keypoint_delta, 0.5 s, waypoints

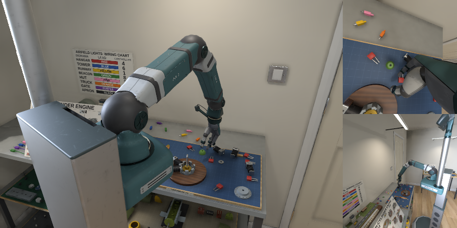R 159 707 1007, -47 80 -37, 63 60 50, 19, tips 15 23 124, 15 71 125, 6 43 74. Base. Camera 794, 0 47 89, 100 1 0

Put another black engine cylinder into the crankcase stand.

R591514541492496503499502504t500500500i500500500m500500500 B500500500
